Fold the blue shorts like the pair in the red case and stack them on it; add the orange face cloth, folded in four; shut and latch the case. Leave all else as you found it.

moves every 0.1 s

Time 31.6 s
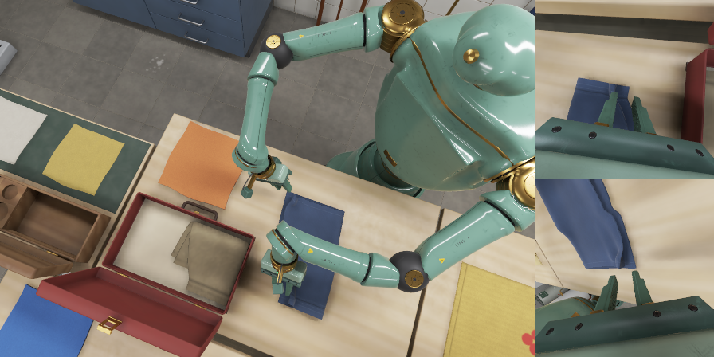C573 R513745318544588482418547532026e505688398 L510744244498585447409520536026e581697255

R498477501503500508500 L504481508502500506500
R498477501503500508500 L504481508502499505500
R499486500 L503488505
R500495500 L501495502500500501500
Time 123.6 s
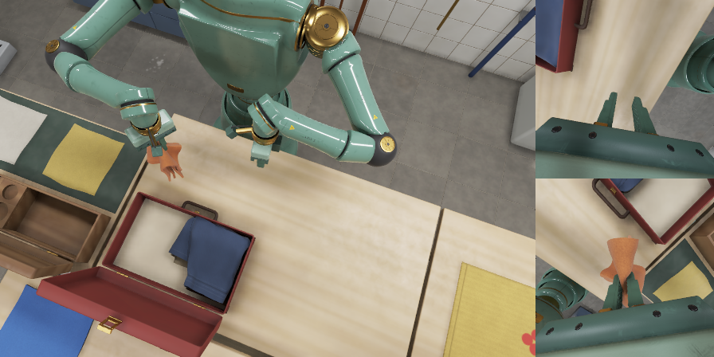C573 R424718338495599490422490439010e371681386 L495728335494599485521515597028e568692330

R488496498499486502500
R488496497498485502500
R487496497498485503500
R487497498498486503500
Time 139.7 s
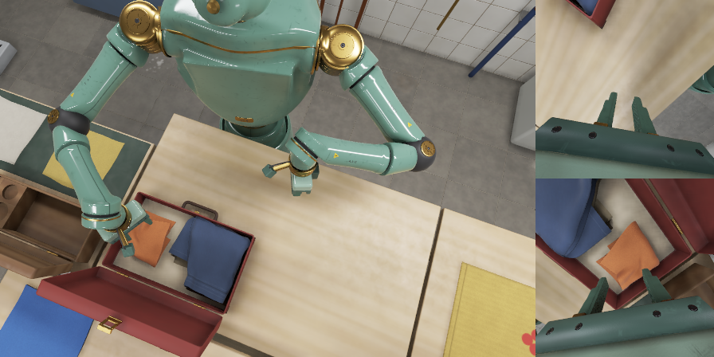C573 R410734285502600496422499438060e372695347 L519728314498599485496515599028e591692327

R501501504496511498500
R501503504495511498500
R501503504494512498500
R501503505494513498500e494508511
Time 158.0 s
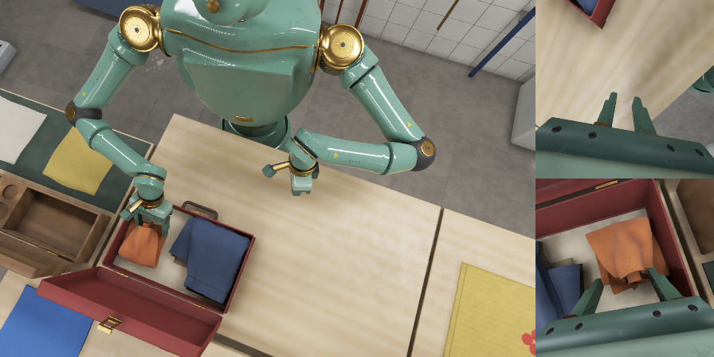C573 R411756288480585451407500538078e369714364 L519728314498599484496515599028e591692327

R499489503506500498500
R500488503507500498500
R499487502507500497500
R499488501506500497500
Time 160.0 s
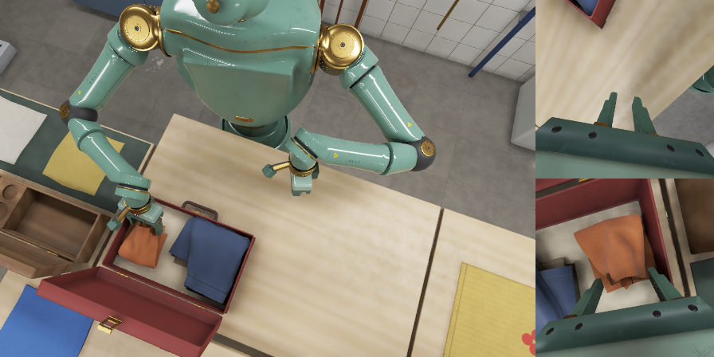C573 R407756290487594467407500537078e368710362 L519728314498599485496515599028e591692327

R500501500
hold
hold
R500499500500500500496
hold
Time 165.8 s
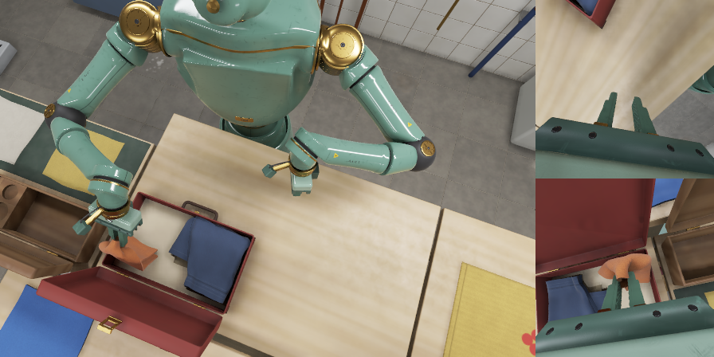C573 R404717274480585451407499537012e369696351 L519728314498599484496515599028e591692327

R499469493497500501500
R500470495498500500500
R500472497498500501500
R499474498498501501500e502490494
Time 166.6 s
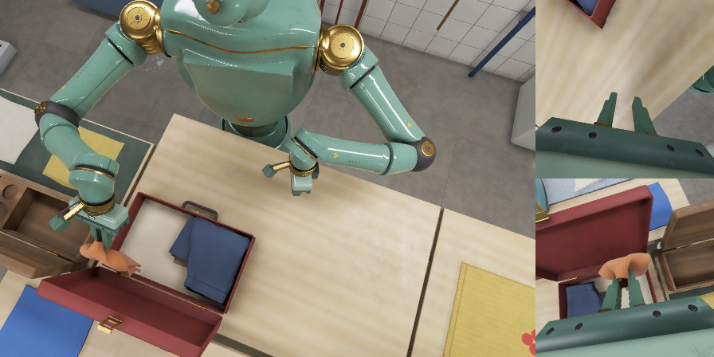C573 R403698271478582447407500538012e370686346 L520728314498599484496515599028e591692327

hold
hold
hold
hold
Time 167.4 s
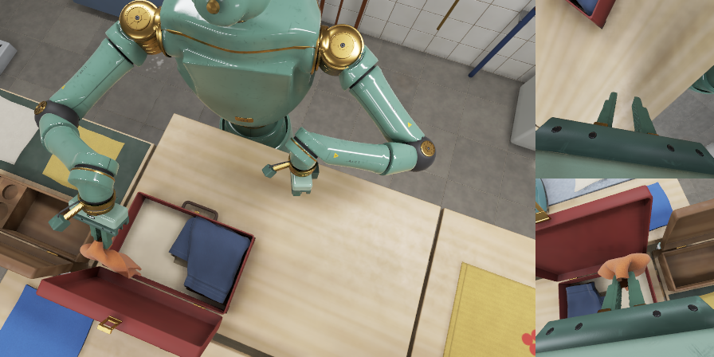C573 R403698271478582446407500538012e370686346 L519728314498599485496515599028e591692327

hold
hold
hold
hold
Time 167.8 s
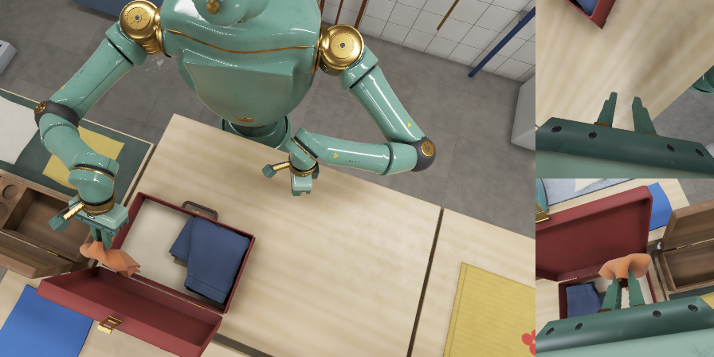C573 R403698271478582446407500538012e370686346 L519728314498599485496515599028e591692327

hold
hold
hold
hold
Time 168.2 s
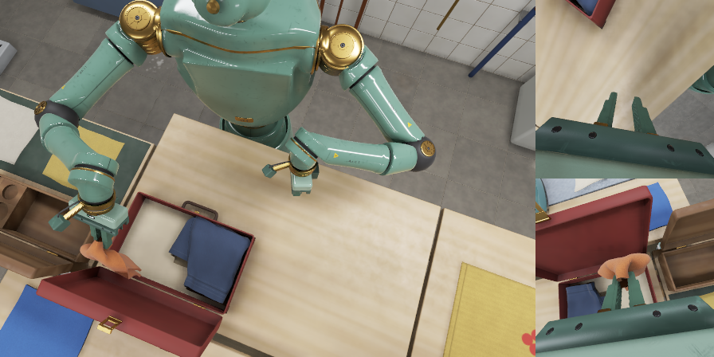C573 R403698271478582446407500538012e370686346 L519728314498599485496515599028e591692327

hold
hold
hold
hold
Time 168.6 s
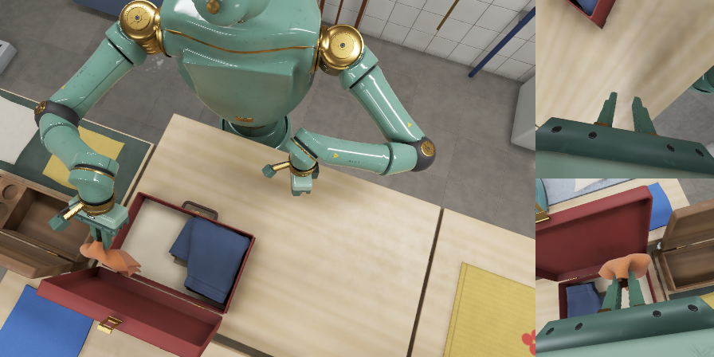C573 R403698271478582446407500538012e370686346 L519728314498599485496515599028e591692327

hold
hold
hold
hold
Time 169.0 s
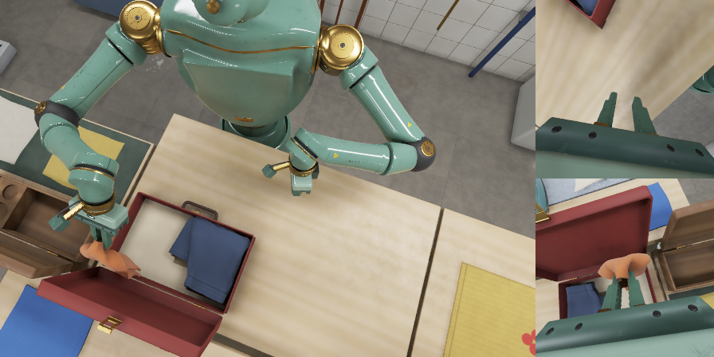C573 R403698271478582446407500538012e370686346 L519728314498599485496515599028e591692327

hold
hold
hold
hold
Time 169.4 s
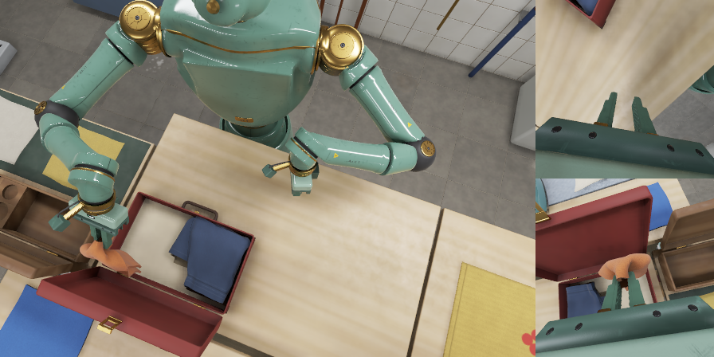C573 R403698271478582446407500538012e370686346 L519728314498599485496515599028e591692327

hold
hold
hold
hold
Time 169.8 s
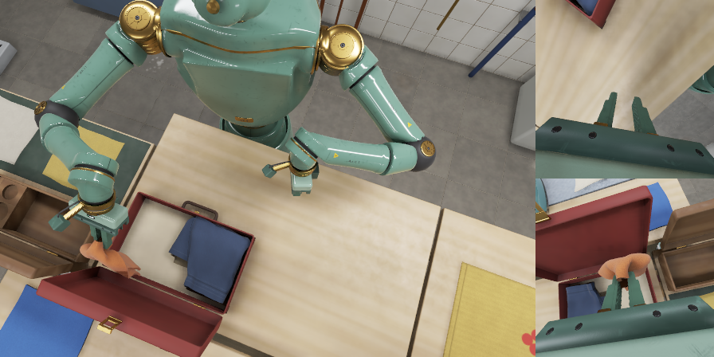C573 R403698271478582446407500538012e370686346 L519728314498599485496515599028e591692327

hold
hold
hold
hold
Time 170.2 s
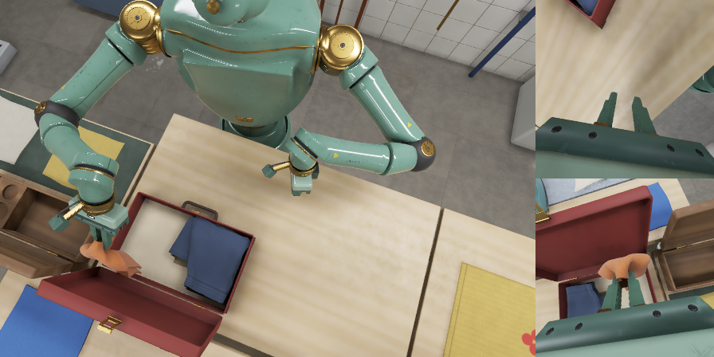C573 R403698271478582446407500538012e370686346 L519728314498599485496515599028e591692327

hold
hold
hold
hold
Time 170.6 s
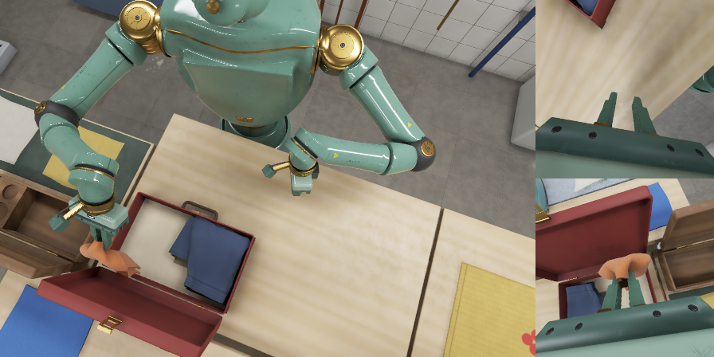C573 R403698271478582446407500538012e370686346 L519728314498599485496515599028e591692327

hold
hold
hold
hold
R502506501500498500500
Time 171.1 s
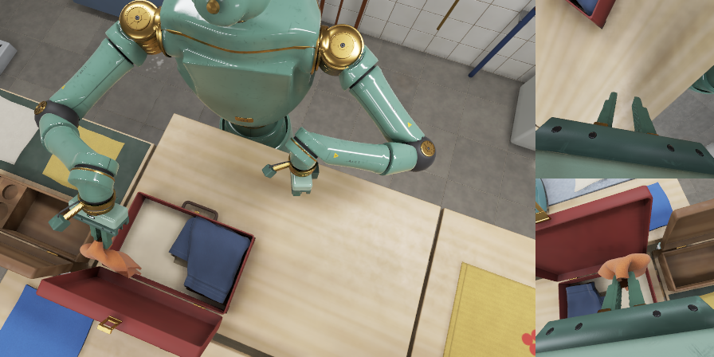C573 R403698271478582446407500537012e370686346 L519728314498599484496515599028e591692327

R503513503500497500500
R504517504500497500500
R504518504500497500500
R505520506500496500500
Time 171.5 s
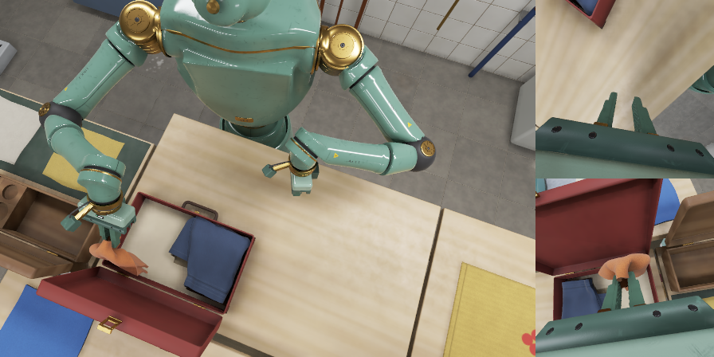C573 R405706273481582445405500533012e369690348 L519728314498599485496515599028e591692327

R506520508500495500500
R507520508500496500500
R507521508500498500500
R507521511
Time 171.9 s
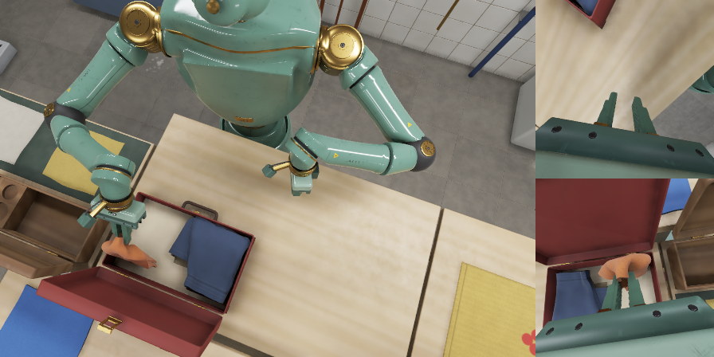C573 R408715276483582445404499528012e368696352 L519728314498599485496515599028e591692327

R507522514500499500505
R506522517
R506522518500500500505
R508521520501501499500
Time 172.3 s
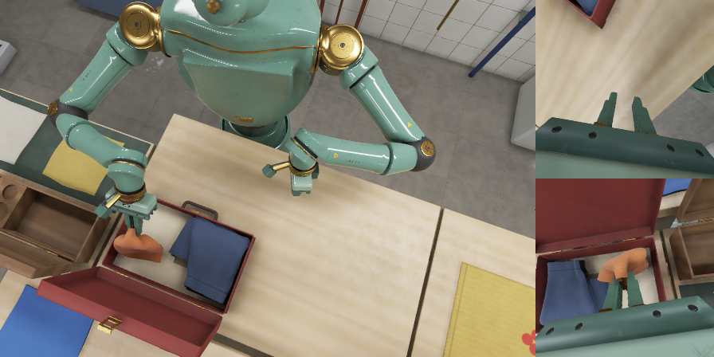C573 R411725283484581444404500528010e366701356 L519728314498599485496515599028e591692327

R508520521502501499500
R508519522503500499500
R508516523504500499500
R509515525504501499500
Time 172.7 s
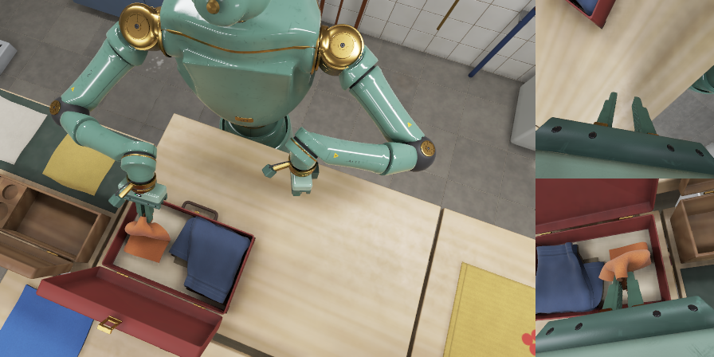C573 R415733293485584448404500529010e365704360 L519728314498599485496515599028e591692327

R509513526504501499500
R510512527504500499500
R510511526504500499500e501507505
R510510524503501499500
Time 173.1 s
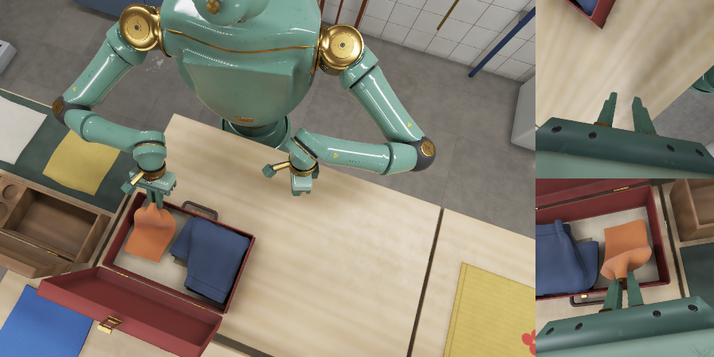C573 R419738305485587453404500529010e365707363 L519728314498599485496515599028e591692327

R510509523503501499500
R509509522503501499500
R508508520503500499500
R507506519503500499500
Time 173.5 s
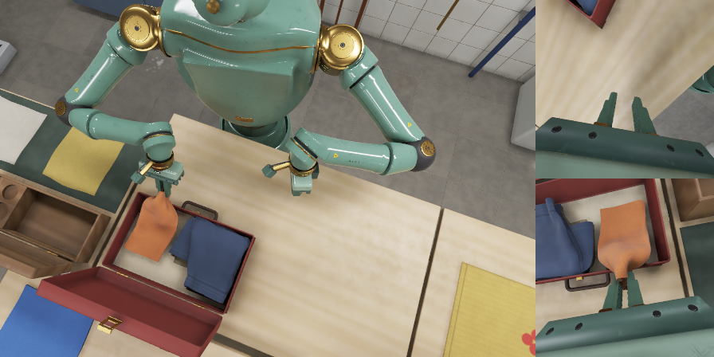C573 R423742314486589456405500530010e365709364 L519728314498599485496515599028e591692327

R507504518
R507503517502501500500
R506503515
R503502509502500499500
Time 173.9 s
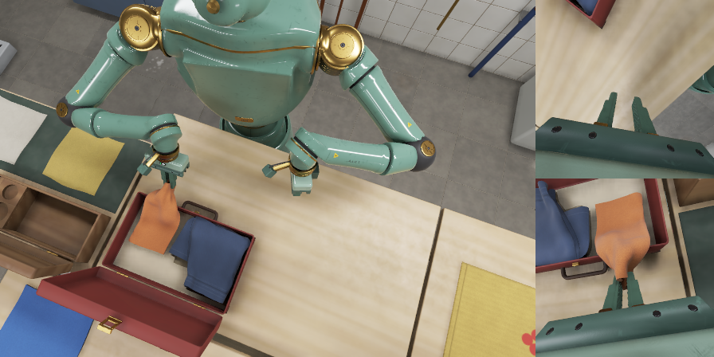C573 R426744320486590459405500531010e366709364 L520728314498599485496515599028e591692327

hold
R500500501500500500500
hold
hold
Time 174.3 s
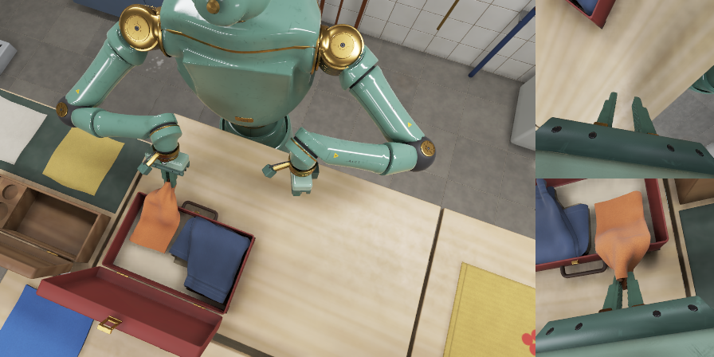C573 R426744321487590459405500531010e366709364 L519728314498599484496515599028e591692327

hold
R500500500500500500540
R500499500500500500540
R500499501500500500540
R500500501500500500540
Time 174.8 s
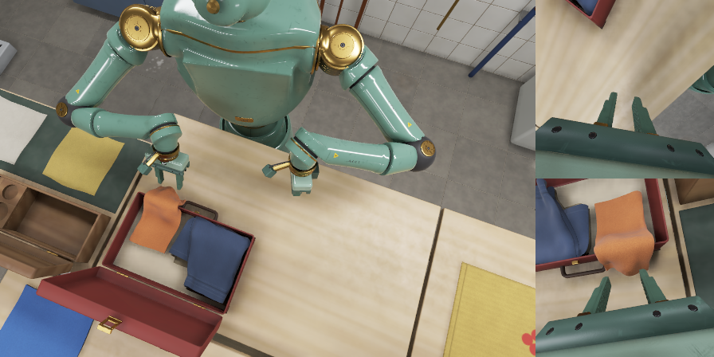C573 R426744321487590459405500531062e366709364 L519728314498599484496515599028e591692327

R500500500
hold
hold
hold
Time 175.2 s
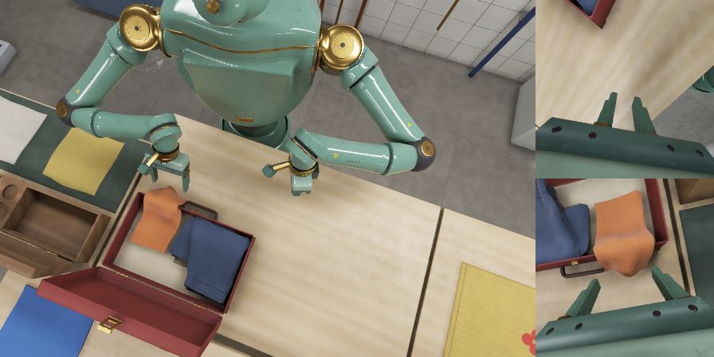C573 R426744321487590459405500531090e366709364 L519728314498599485496515599028e591692327

hold
hold
hold
hold
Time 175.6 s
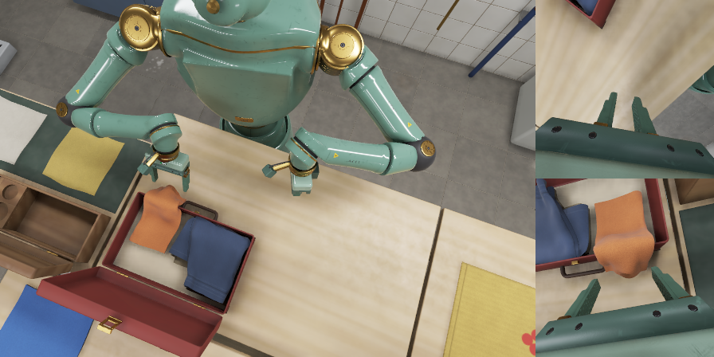C573 R426744321487590459405500531090e366709364 L519728314498599484496515599028e591692327

hold
hold
hold
R502487506500500500494
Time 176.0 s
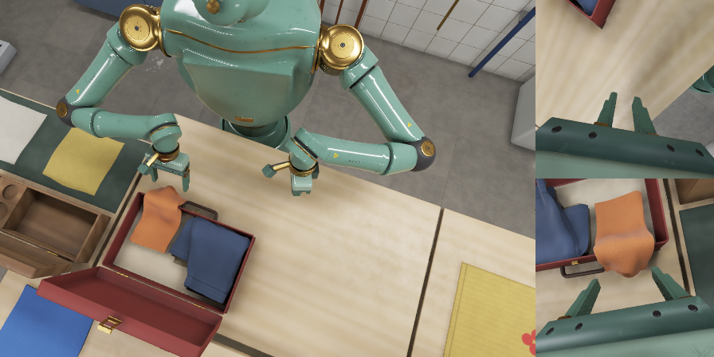C573 R426744321487590459405500531090e366709364 L519728314498599484496515599028e591692327

R503481508
R502488504500500500494
hold
R500499500500500500494
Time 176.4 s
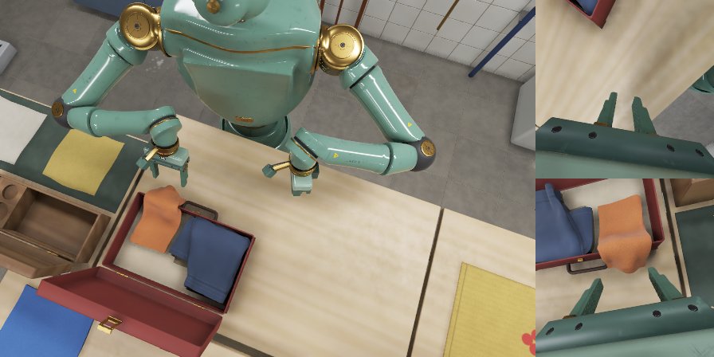C573 R427739322487590459405500531079e365705361 L519728314498599484496515599028e591692327

hold
R500500501500500500494
hold
R500500500500500500494
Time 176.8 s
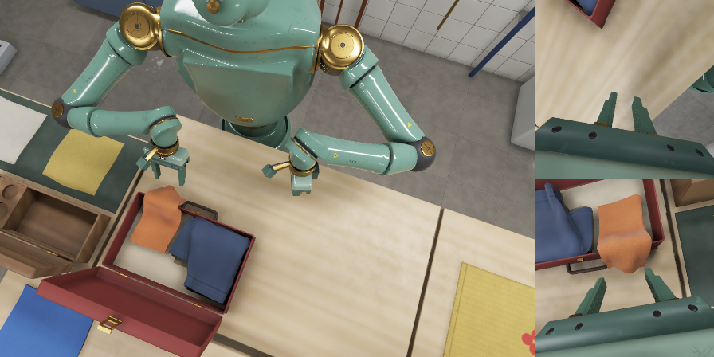C573 R427739322487590459405500531067e365705361 L519728314498599484496515599028e591692327

hold
hold
B500500499
B500500491
B501500475
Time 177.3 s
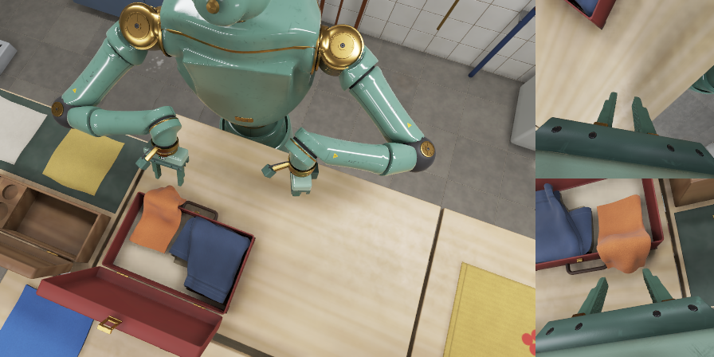C573 R426739323486590459405500532061e365705362 L519728313498599485497515599028e590692325

R500499501500500500503 B501499458
B501499446
R499500501500500500496 B501499438
B501499436
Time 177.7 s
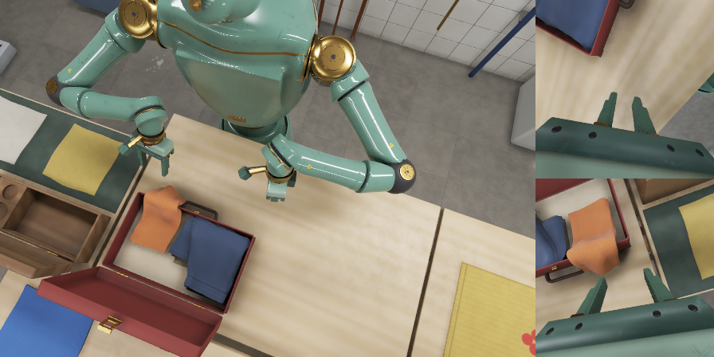C573 R412739333480590462411500546060e358705381 L502728309496599485513515598028e575692310

B501499438
B500499447
B500499461
B500500479
